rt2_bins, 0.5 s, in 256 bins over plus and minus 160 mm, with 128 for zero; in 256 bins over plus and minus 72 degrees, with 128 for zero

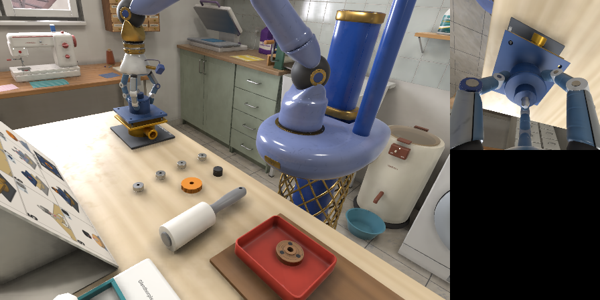R 449 -349 114, 0 0 -100, 99 -12 0, 57, tips 0 -36 146, 33 19 146, -31 18 146. Base. Camera 801 448 410, -60 -64 -48, -75 65 6

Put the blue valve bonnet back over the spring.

0 128 128 124 128 128 128 178 128 128 128 128 128 128 128 128 128 128 128 128
